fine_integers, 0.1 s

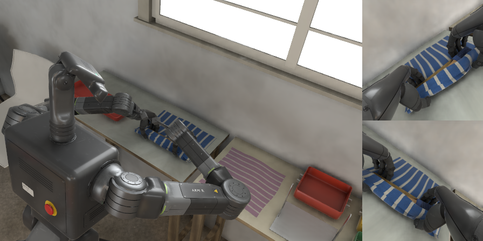R 508 -90 798, 0 15 -99, 100 9 2, 51, tips 15 16 125, 21 82 126, 4 82 125, -12 80 122, -28 80 109. L 503 60 798, 0 -16 -99, -99 11 -2, 45, tips 15 -19 124, 21 -80 126, 4 -79 125, -13 -75 122, -28 -77 109. Base. Camera -319 -608 1757, 65 41 -64, 58 -81 7
50814,-8977,79809,-20455,-22408,-1737,5083,1500,1616,12455,2060,8153,12561,421,8243,12534,-1236,8034,12177,-2753,8030,10908,50278,5990,79782,20152,-22590,1838,4490,1526,-1941,12425,2057,-7966,12556,386,-7897,12499,-1262,-7549,12193,-2751,-7718,10935,0,0,0

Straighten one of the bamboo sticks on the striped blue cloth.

50446,-8993,79798,-20452,-22405,-1726,3467,1497,2191,12348,2060,7653,12461,420,8022,12433,-1231,7968,12174,-2728,7775,10925,49910,5975,79775,20135,-22603,1828,2903,1526,-2441,12325,2057,-7485,12465,386,-7597,12499,-1262,-7249,12194,-2746,-7521,10935,-4,-7,0
